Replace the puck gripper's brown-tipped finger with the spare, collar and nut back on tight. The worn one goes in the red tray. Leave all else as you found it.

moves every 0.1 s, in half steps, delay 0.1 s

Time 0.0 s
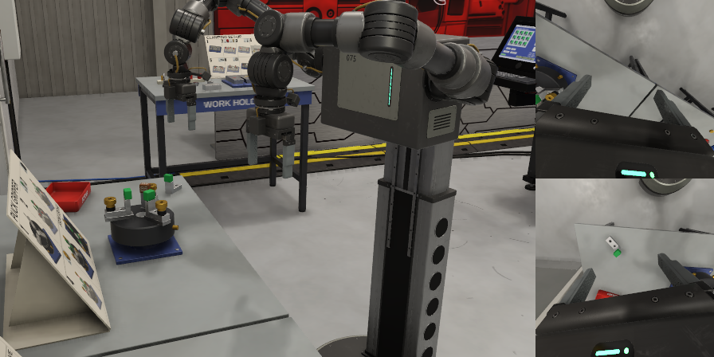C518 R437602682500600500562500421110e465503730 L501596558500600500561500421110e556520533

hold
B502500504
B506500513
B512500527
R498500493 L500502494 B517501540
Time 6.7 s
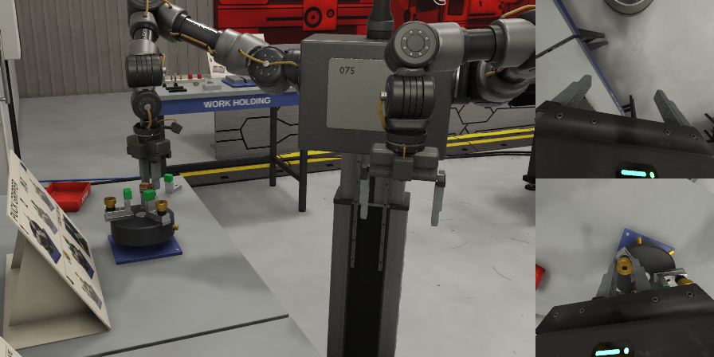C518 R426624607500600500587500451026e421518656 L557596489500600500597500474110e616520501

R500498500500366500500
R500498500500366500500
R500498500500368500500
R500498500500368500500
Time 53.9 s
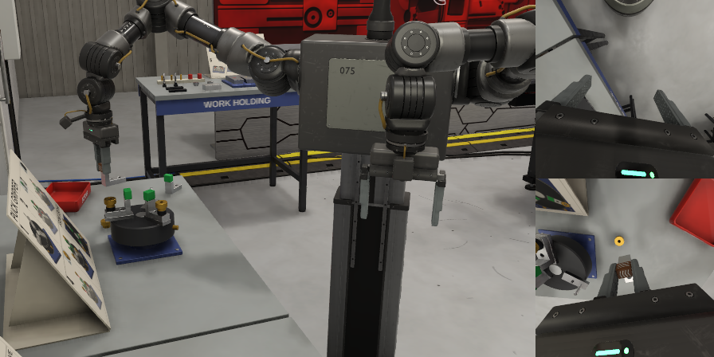C518 R392619624501600500436501577023e426517665 L557596489500600500597500474110e616520501

R408530579502560501500
R409530577501560502500
R407530576501560502500
R407530576501558502500
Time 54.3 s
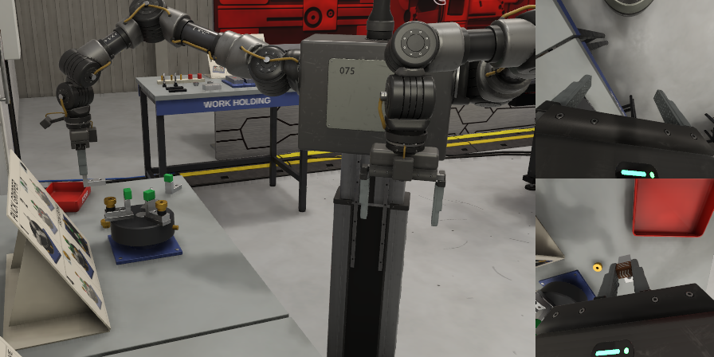C518 R372626641501600500476500597023e422524663 L557596489500600500597500474110e616520501

R409530577500558500500
R415528570500554500500
R433522554502544501500
R455516537501530502500e480566453
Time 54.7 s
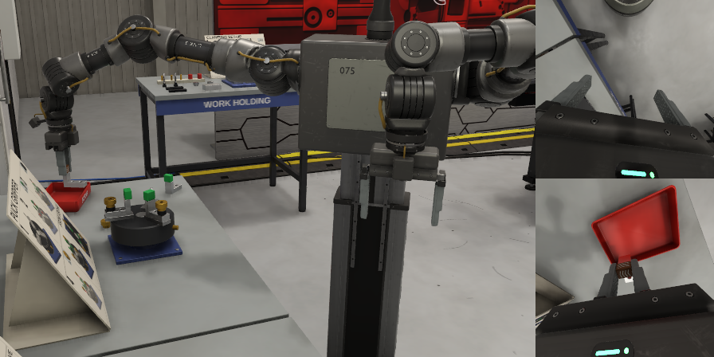C518 R354632656501600499515501599023e415539654 L557596489500600500597500474110e616520501

R466512526501522502500e487546465
R471510523499518502500
R475510522500516500500
R481508518500514500500
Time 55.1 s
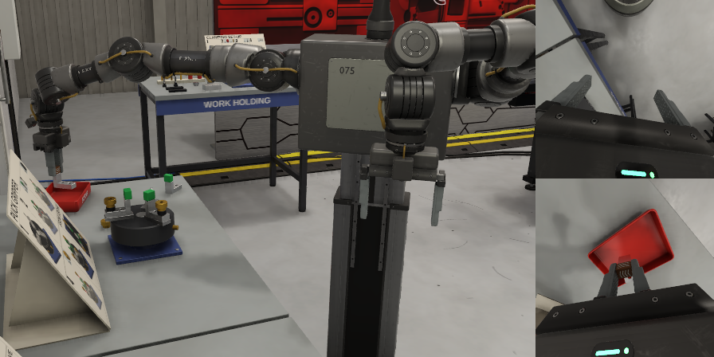C518 R346634663500600500532500595023e411550646 L557596489500600500597500474110e616520501

R489504509
hold
R500498500
hold
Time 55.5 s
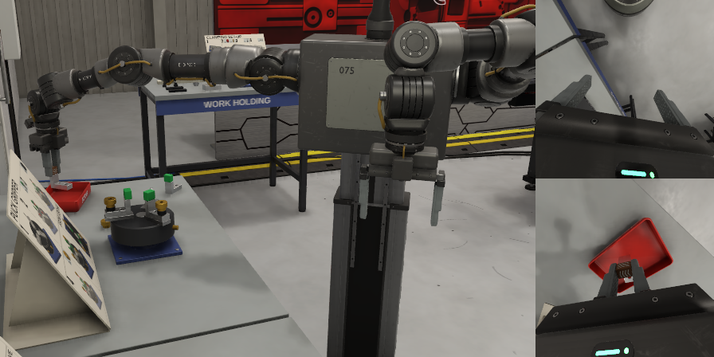C518 R343635665500600500538500593023e411553645 L557596489500600500596500474110e616520501

R502500501
R502516501
R502534501
R501546502
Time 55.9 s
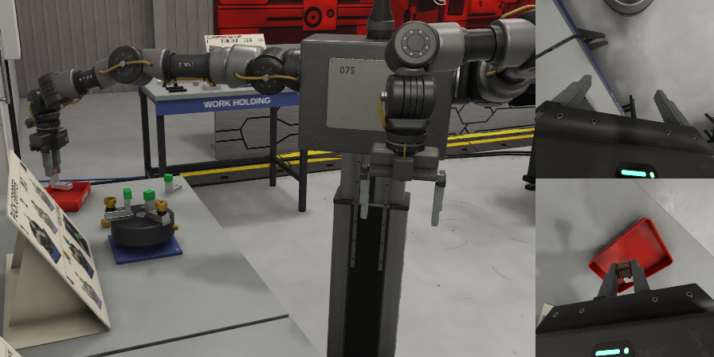C518 R344635665500600500538500593023e411553646 L557596489500600500597500474110e616520501

R499546502
R498538499
R501528498
R501514498
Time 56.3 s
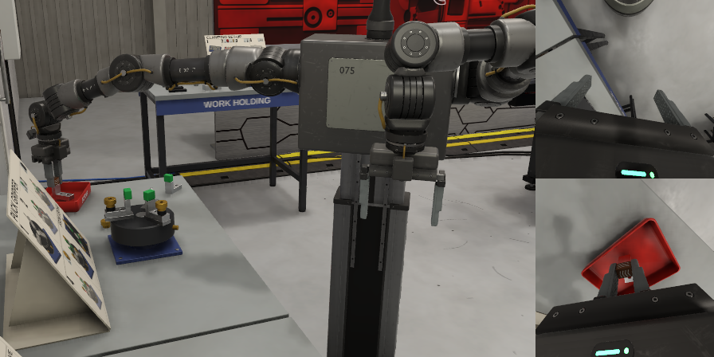C518 R344644665500600500537500593023e412558647 L557596489500600500597500474110e616520501

hold
hold
hold
hold
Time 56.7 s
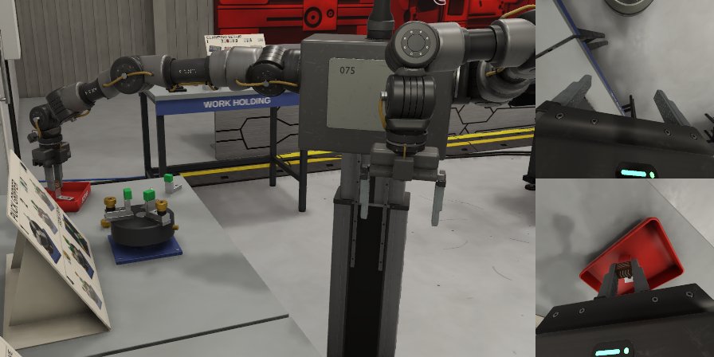C518 R344647665500600500537500593023e412558647 L557596489500600500597500474110e616520501

hold
R500500500500500500510
R500500500500500500507
hold
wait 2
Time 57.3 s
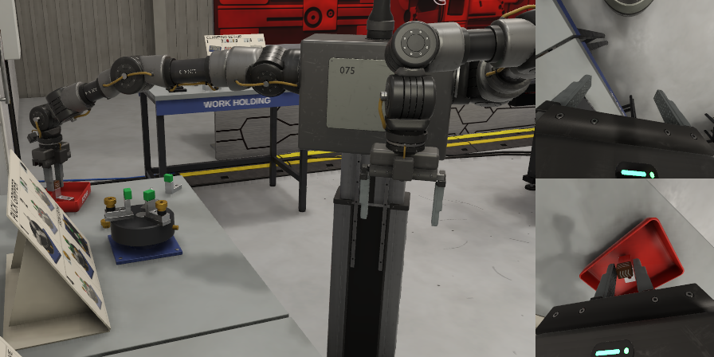C518 R344647665500600500537500593030e412558647 L557596489500600500597500474110e616520501

R498494499
R498486499
R500478500
R502478501
R502478499500500500500e498478499 Le500500500
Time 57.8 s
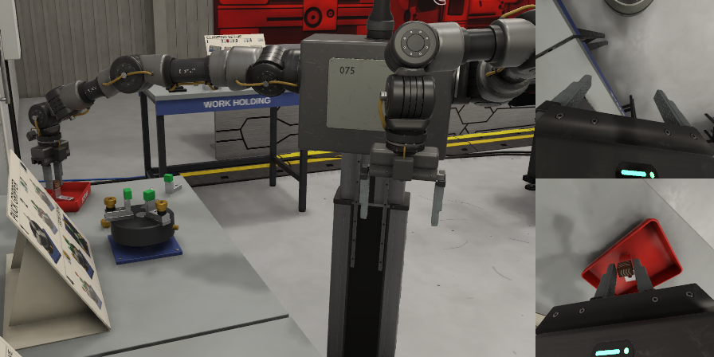C518 R343645665500600500537500593030e412557647 L557596489500600500597500474110e616520501

R506466500
R514446504
R527434507
R552446514
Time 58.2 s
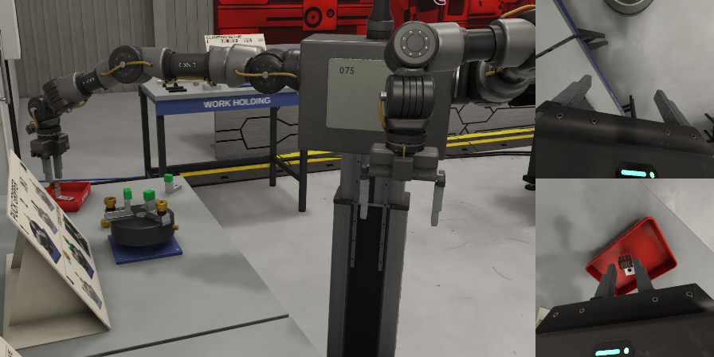C518 R344638665500600500537500593030e412550647 L557596489500600500597500474110e616520501

R579466521e529386539
R604486528e539392546
R618496530500502500500e545402547
R623504527e548420550
